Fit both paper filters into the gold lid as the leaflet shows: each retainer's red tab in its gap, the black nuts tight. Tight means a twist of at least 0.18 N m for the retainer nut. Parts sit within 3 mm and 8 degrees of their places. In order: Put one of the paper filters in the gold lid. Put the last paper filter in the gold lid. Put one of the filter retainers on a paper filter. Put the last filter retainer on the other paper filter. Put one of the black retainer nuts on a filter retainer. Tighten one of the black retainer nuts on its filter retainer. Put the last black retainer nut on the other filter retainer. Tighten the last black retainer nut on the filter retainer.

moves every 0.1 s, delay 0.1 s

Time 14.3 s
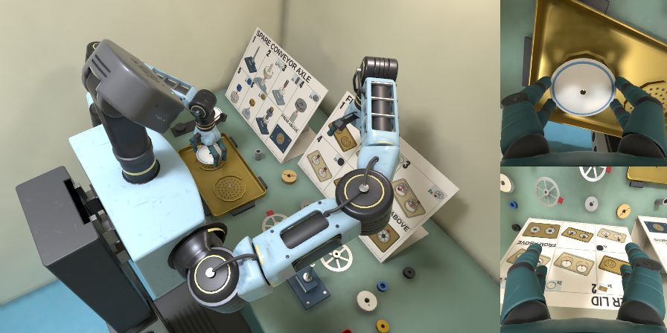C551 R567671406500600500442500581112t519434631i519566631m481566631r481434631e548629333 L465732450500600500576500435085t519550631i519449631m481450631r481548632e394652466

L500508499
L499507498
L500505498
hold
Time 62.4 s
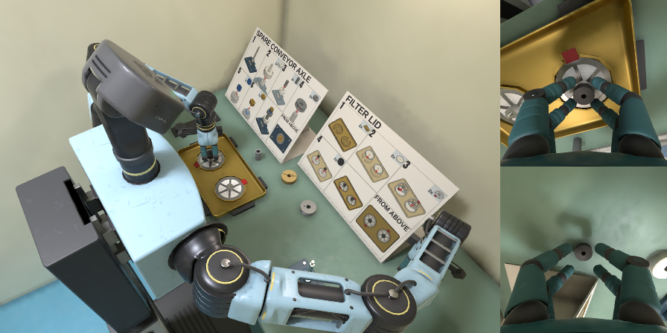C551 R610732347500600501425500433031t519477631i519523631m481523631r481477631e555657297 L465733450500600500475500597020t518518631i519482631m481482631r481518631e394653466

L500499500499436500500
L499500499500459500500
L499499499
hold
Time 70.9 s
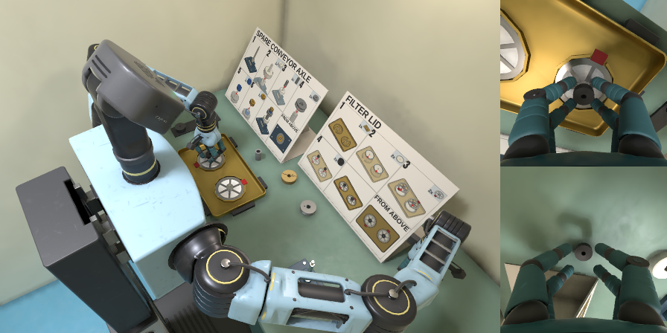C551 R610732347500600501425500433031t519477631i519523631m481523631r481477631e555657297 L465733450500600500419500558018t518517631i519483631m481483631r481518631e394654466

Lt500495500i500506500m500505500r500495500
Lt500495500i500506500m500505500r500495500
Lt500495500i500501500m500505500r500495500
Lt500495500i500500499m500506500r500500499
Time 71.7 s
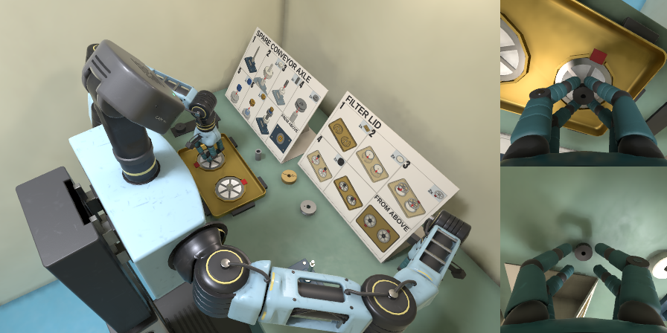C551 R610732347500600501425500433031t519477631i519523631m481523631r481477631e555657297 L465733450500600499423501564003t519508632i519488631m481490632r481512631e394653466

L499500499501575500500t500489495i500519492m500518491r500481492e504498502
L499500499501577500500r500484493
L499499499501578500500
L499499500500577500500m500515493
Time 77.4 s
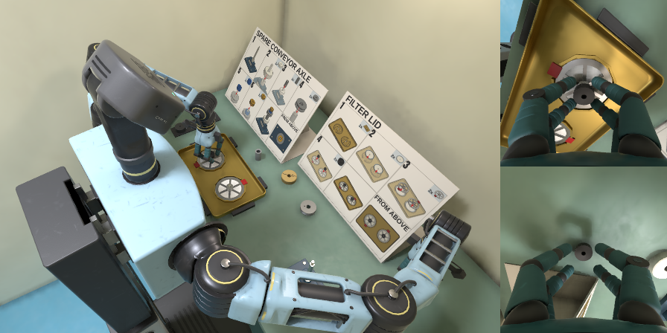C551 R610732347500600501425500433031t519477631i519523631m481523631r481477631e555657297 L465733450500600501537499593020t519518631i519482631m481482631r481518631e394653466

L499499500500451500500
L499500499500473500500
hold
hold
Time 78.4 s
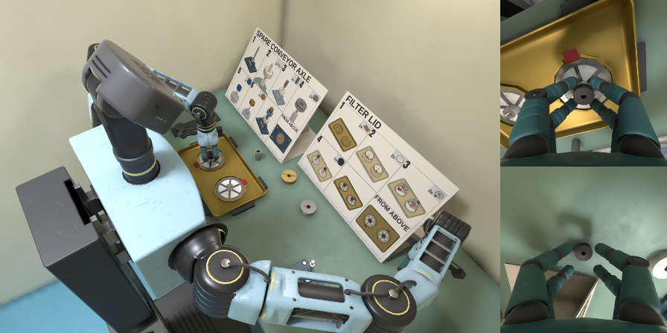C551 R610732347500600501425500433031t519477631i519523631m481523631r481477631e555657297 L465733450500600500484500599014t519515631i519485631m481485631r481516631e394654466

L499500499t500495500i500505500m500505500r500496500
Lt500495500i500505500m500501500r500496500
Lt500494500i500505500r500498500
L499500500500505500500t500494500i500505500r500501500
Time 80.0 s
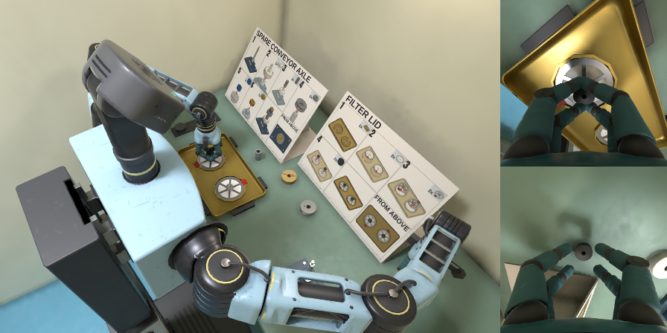C551 R610732347500600501425500433031t519477631i519523631m481523631r481477631e555657297 L465734450499600500599501484000t520499626i519494631m481500627r481506629e395653466

L499499499500574499500
L499499499500574499500
L499499499500574500500i500540466
L499499499500574500500
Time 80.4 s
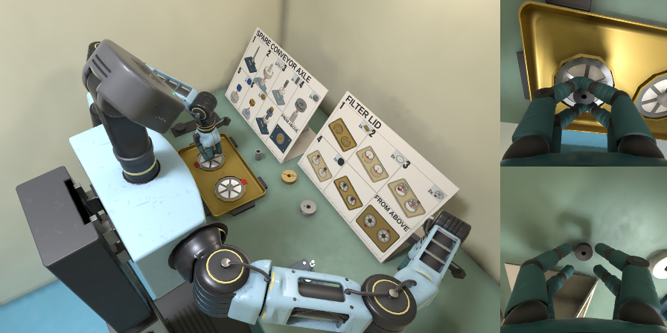C551 R610732347500600501425500433031t519477631i519523631m481523631r481477631e555657297 L465734450500600500553500415000t520499626i519493631m481500627r481507630e395652466

L499499499500574500500
L499499499500574500500
L499499499500574500500t498481487i500541465m500529475r500464470
L499500498500573500500e503497502
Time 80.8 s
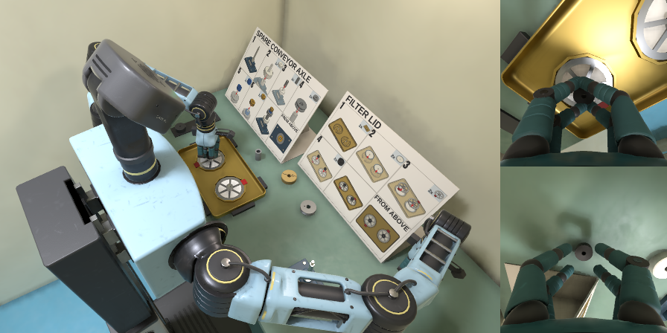C551 R610732347500600500425500433031t519477631i519523631m481523631r481477631e555657297 L465734450500600500471500404000t521499626i519492632m481501626r481507630e394653466

L499500498500567500500
L499500498500560500500
L499500498500550500500m500528476
L498501498500542500500r500460468
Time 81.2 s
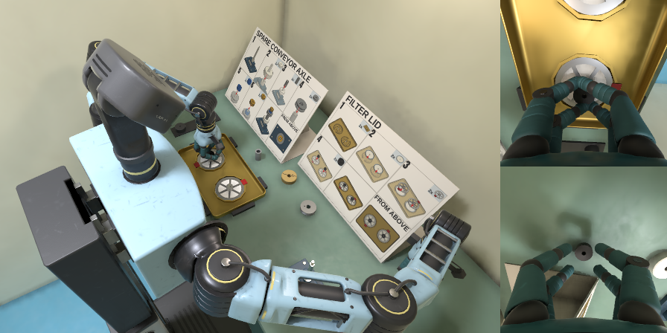C551 R610732347500600500425500433031t519477631i519523631m481523631r481477631e555657297 L465734450501600500412500452000t521497625i519491632m481503625r481509631e395652466

L498501498500533500500m500526478
L498501498500526500500i500543464r500459467
L498501498501517500500
hold
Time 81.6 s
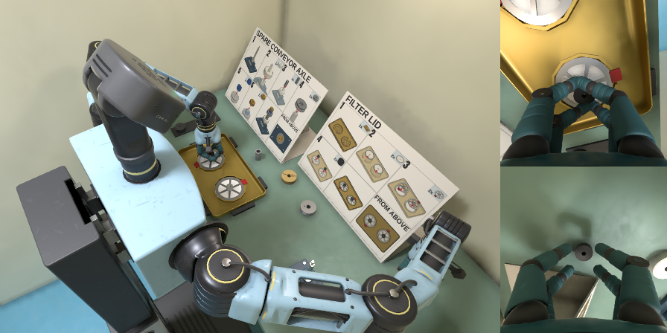C551 R610732347500600501425500433031t519477631i519523631m481523631r481477631e555657297 L465734450500600499400500491000t521496625i519490632m481505625r481511631e395652466

hold
hold
R499510498t500506500i500496500m500495500r500505500 L498501498500495500500i500543465m500524479r500459467
R499520498499500500500 L498501498500489500500t498493495i500532477m500513489r500469479
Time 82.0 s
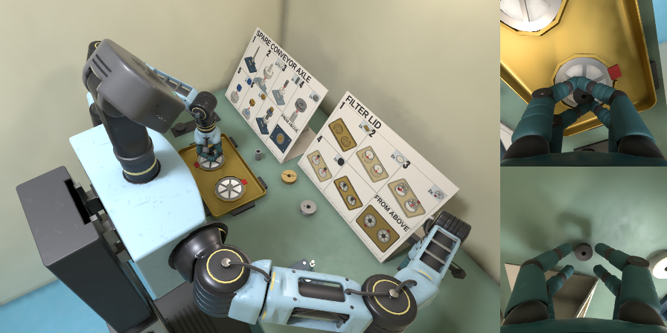C551 R610732347500600501425500433031t519477631i519523631m481523631r481477631e555657297 L465734450501600500400501499000t521496625i519490632m481505625r481511631e395652466

R499520498t500506500i500496500m500495500r500505500 L498501498500484501500t498514503i500506494m500489503r500494495
Rt500506500i500496500m500495500r500505500 L498501498500483501500t498526506i500485499m500470507r500514500
Rt500506500i500496500m500495500r500505500 L498500498500482500500t498530506i500482500m500468507r500517500
Rt500506500i500496500m500495500r500505500 L499500498500483500500t497531506m500462507
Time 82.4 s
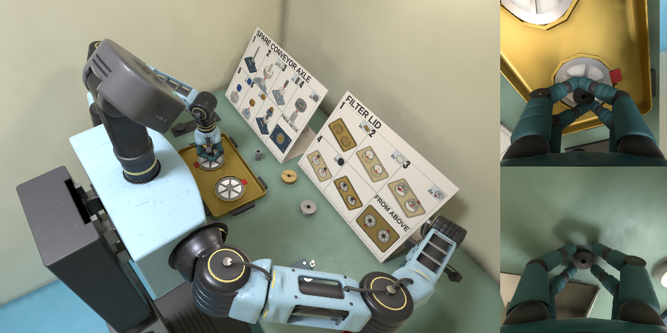C551 R610738347499600500426499433019t519483631i519519631m481518631r481482631e555659299 L465734450500600500401500484000t521501625i519488630m481502624r481513631e395652466

Rt500506500i500496500m500495500r500505500 L501500497500488500500i500489500m500465504
Rt500506500i500496500m500495500r500505500 L501500499500493500500t499504500i500496500m500487501
Rt500506500i500496500m500499500r500505500 Lt500499500m500501500
R499500500t500505500i500496501m500501500r500506500 L499498500
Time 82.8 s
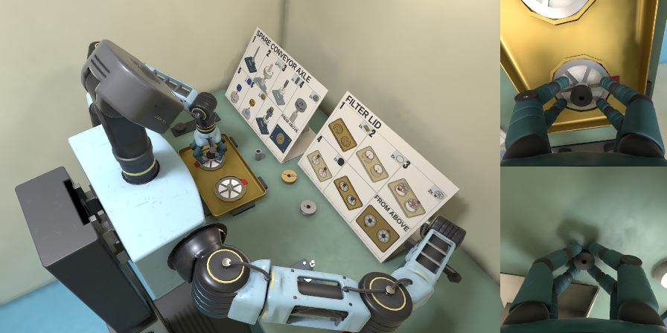C551 R610738347500600500425500433008t519491632i519515631m481513631r481488631e555660299 L465734450500600500405500469042t518530631i519472631m481465631r481528631e395652466

Ri500496500r500506499 L499491500m500506500
R499499499i500495500r500506499 L498481501
R499493499i500494499 L492464507500495500500
R499483498500499500500i500493499 L483451515500487500500
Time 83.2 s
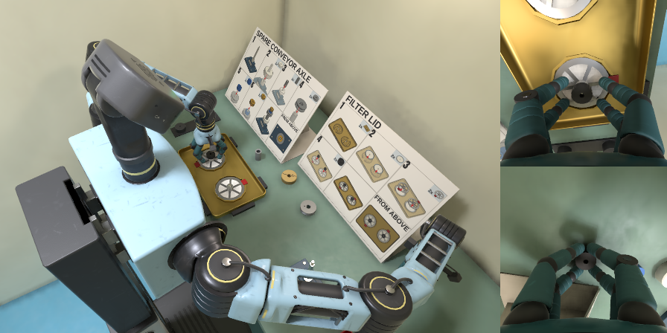C551 R610737347500600500425500433002t519494632i519512632m481515632r481492631e555660299 L465732450501600500405500468041t518528631i519472631m481471631r481528631e394652466

R496464497500491500500i500493499 L467446532500475501500
R491449494500479500500t500505498i500494498m500494498r500506498 L452450546500465501500e447495466
R484443490501463500500t500509495i500488494m500488495r500512494 L442461556499458501500e449501461
R476448487500449500500t500513494i500483491m500482493r500517491 L439471558499456501500e456505463
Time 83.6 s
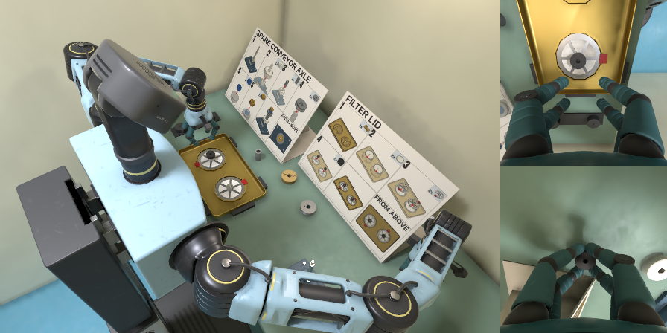C551 R610729346500600499432500427000t519494632i519510632m481515632r481493632e555656295 L457716459501600500415500448040t518528631i519472631m481472631r481528631e380648459

R464463489500439501500i500483491m500483493r500517491 L449481548500463501500
R454479496499435501500t499508496 L463488535500472501500
R443491509500434501500r500515492 L479493520501483501500
R435497520500434501500e495497486
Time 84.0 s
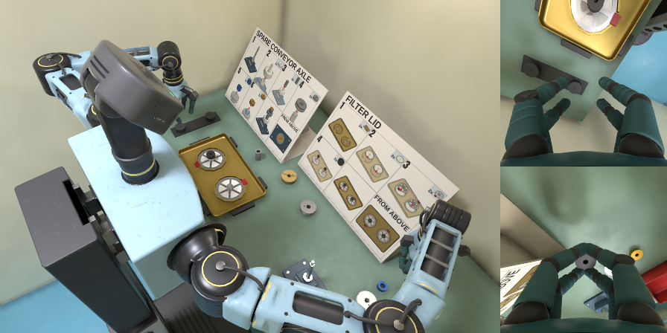C551 R599714343501600500487500401000t520500629i519507631m481507629r481496630e552650283 L440708476501600499444500417040t518528631i519472631m481472631r481528631e368650448

R429499530500433501500e499498497
R426500536499433501500e504497510
R425500540499433501500
R426500542500434502500
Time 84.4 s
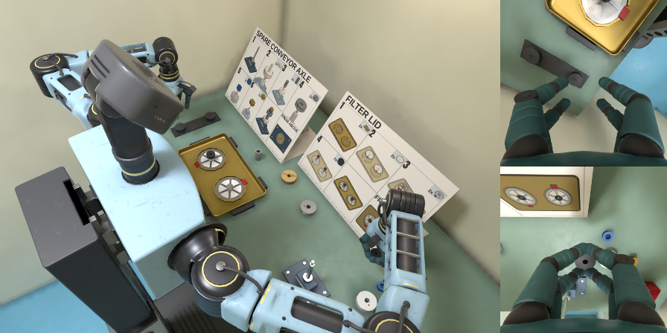C551 R578714352501600500559499419000t520500629i519507631m481508629r481496630e551649280 L437707478500600500451500413040t518528631i519472631m481472631r481528631e367650447

R426500542500434502500
R426500542500433502500
R426500543500433501500
R426500544500433501500e506501558
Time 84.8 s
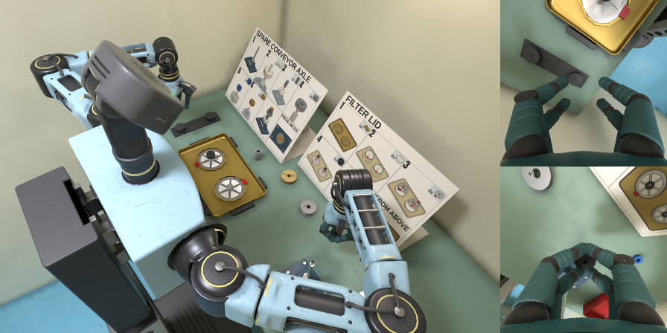C551 R554714366501600499598499482000t520500629i519507631m481508629r481496630e554650291 L437707478500600500451500413040t518528631i519472631m481472631r481528631e367650447

R426500545500434501500e502500565
R425500546500434501500e497499570
R426500547501433501500
R426499548501433501500
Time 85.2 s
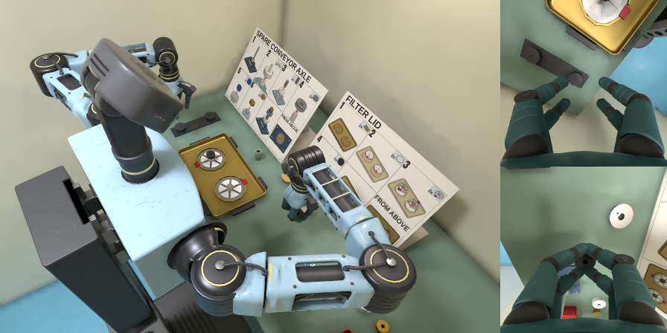C551 R530714382501600499584499555000t520500629i519507631m481508629r481496630e556650311 L437707478500600500451500413040t518528631i519472631m481472631r481528631e367649447

R427499549500433502500
R428500551500434501500
R430502553501436501500
R433507553501440501500
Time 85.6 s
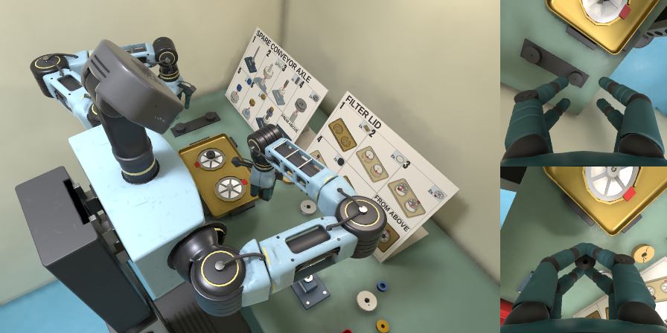C551 R506714399501600499523501597000t520500629i519507631m481508629r481496630e549650336 L437707479500600500451500413040t518528631i519472631m481472631r481528631e367650447

R442521547501453501500
R454534538501468501500
R471538524
R485533513502493501500
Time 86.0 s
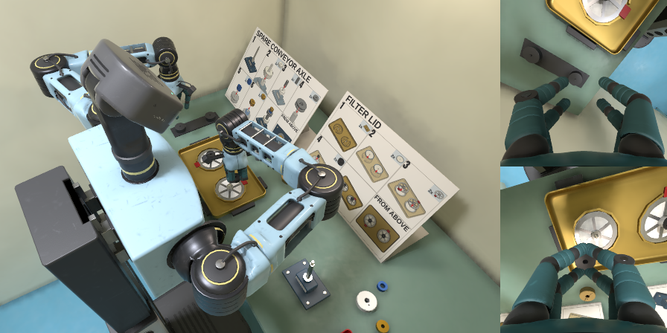C551 R487720415501600498466502594000t520500629i519507631m481508629r481496630e534654356 L437707479500600500451500413040t518528631i519472631m481472631r481528631e367650447

R494521504
hold
hold
hold
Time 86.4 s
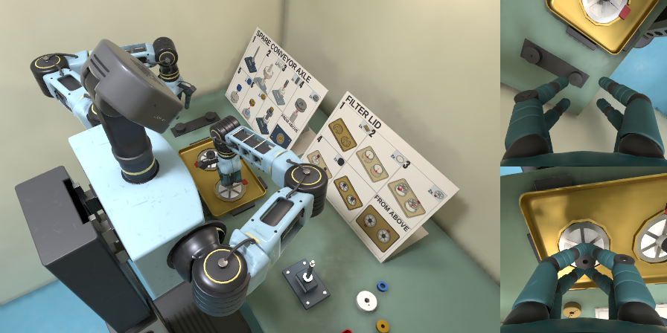C551 R483728419500600499460501592000t520500629i519507631m481508629r481496630e529658359 L437707478500600500451500413040t518528631i519472631m481472631r481528631e367650447

hold
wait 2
L500499498
R501500497
L500499497
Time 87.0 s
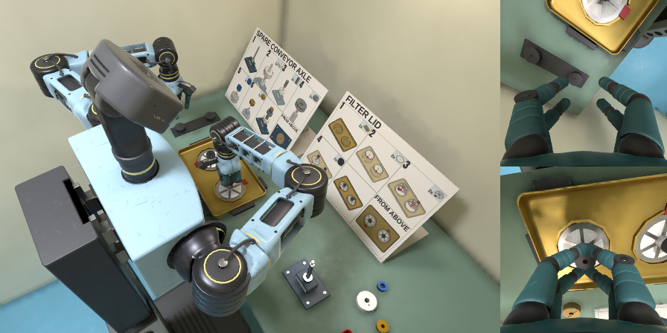C551 R483729419500600500460500592000t520500629i519507631m481508629r481496630e529658359 L437707478500600500451500413040t518528631i519472631m481472631r481528631e367650447

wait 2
L500499499
L500499499
R500499499
R500500499
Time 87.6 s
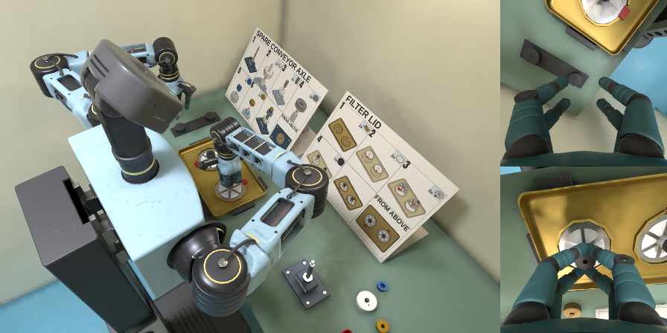C551 R483729418500600500460500592000t520500629i519507631m481508629r481496630e530658359 L437707478500600500451500413040t518528631i519472631m481472631r481528631e367650447

R500502498
R500505498
R500506498
R500507498
R500506499
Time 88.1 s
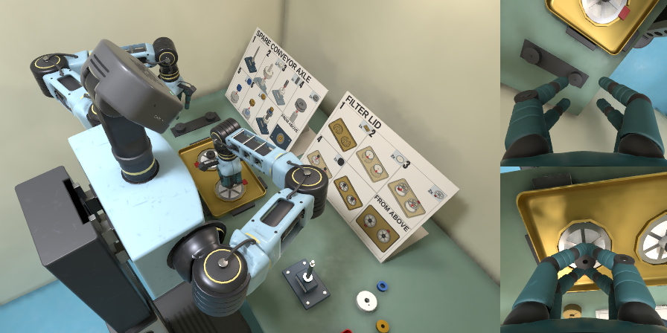C551 R483730418500600500460500592000t520500629i519507631m481508629r481496630e529659359 L437707478500600500451500413040t518528631i519472631m481472631r481528631e367650447

R500505499501511499500
R500503498501534499500
R499501498500557499500
R499501498500571500500
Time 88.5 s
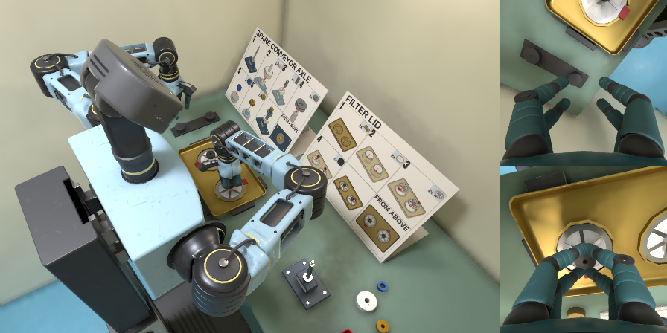C551 R483732418500600500472500596000t520500629i519507630m481508629r481496630e529660359 L437707478500600500451500413040t518528631i519472631m481472631r481528631e367650447

R499501498500576500500
R499501498500577500500
R499501499500578500500
R499501499500578500500e497511499
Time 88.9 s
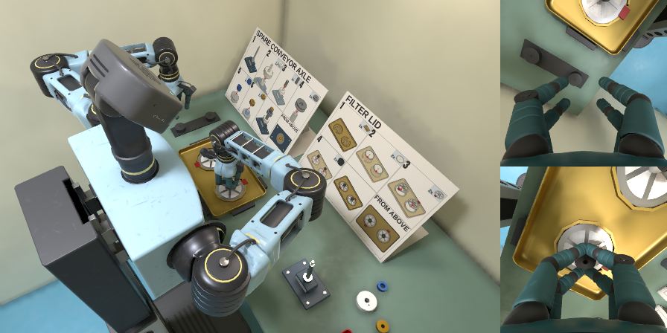C551 R483732418500600500552500585000t520500629i519507630m481508629r481496630e529662359 L437707478500600500451500413040t518528631i519472631m481472631r481528631e367650447

R499501499500578500500
R499501499500578500500
R499501499500577500500
R499501499500577500500
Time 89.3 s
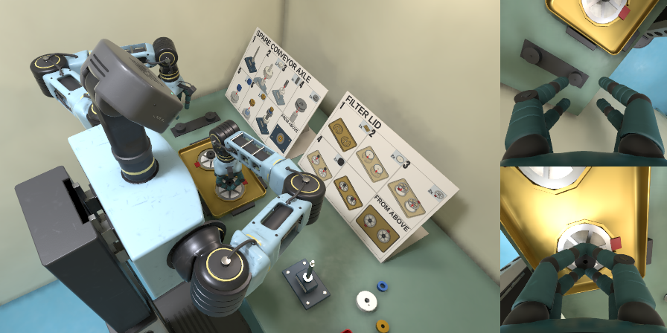C551 R483732419500600500599500513000t520500629i519507630m481508629r481496630e528665358 L437707478500600500451500413040t518528631i519472631m481472631r481528631e367650447

R499501499500577500500e496513498
R499501499500578500500
R500501499500578500500
R500501499500578500500
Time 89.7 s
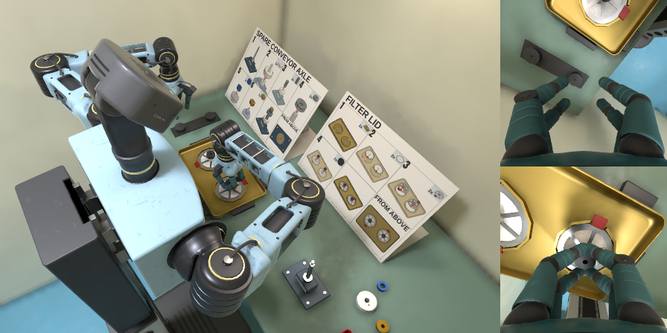C551 R483732419500600500572500431000t520500629i519507630m481508629r481496630e528668357 L437707478500600500451500413040t518528631i519472631m481472631r481528631e367650447

R500501499500577500500
R500501499500577500500
R500501499500577500500e494517496
R500501499500578500500
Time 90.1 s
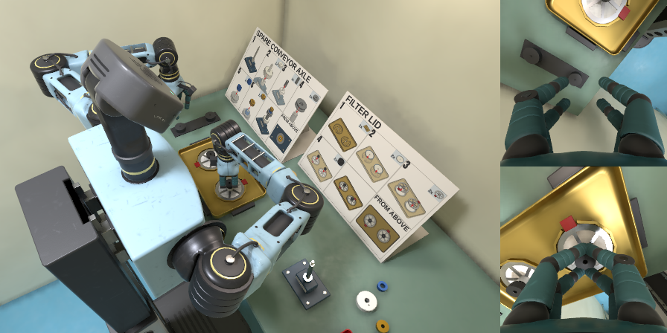C551 R483732419500600500492500400000t520500629i519507630m481508629r481496630e527672356 L437707478500600500451500413040t518528631i519472631m481472631r481528631e367650447

R500501499500578500500
R500501498500578500500
R500501498500577500500
R500501498500577500500
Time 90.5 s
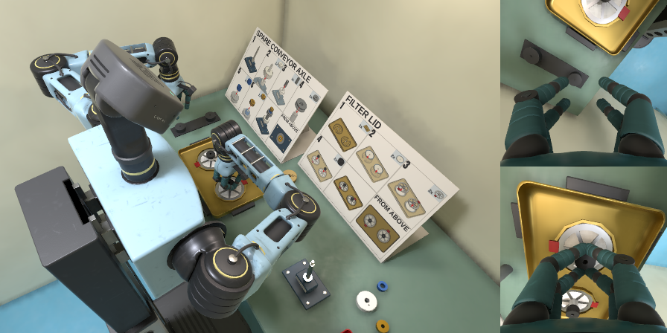C551 R484732419500600500417500444000t520500629i519507630m481508629r481496630e525678355 L437707478500600500451500413040t518528631i519472631m481472631r481528631e367650447

R500501498501577500500
R500501498501578500500
R500501498501567500500
R500501498500543500500
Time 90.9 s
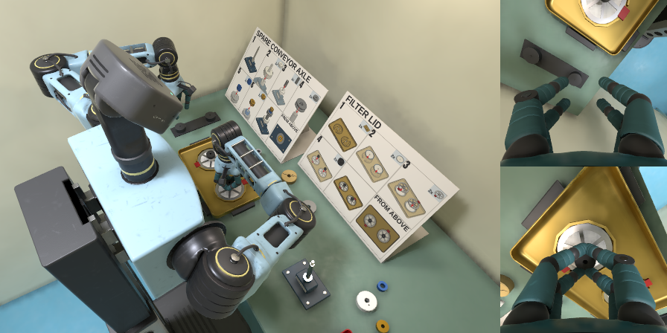C551 R484732419500600500404500529000t520500629i519507630m481508629r481496630e523683353 L437707478500600500451500413040t518528631i519472631m481472631r481528631e367650447

R500501499500520500500
R500501499
hold
hold
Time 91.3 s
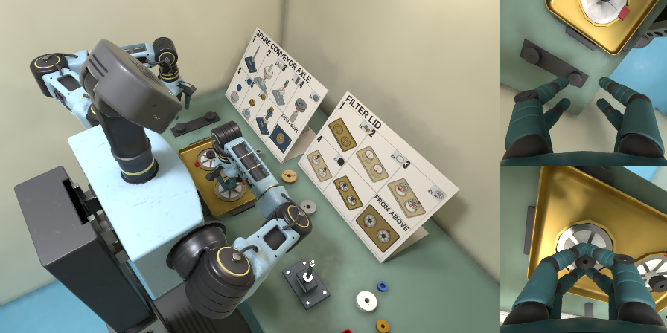C551 R484732419500600500422500563000t520500629i519507630m481508629r481496630e521685352 L437707478500600500451500413040t518528631i519472631m481472631r481528631e367650447

hold
Rt499502498i500490495m500493496r500509495
R499501499t499491501i500501499m500502500r500497499
R499501500500496500500t499484502i500510501m500509502r500487501
R499501500500475500500t499483502i500511501m500510502r500486501
R499500499500451500500t499485501i500513501m500512502r500486501e504491504
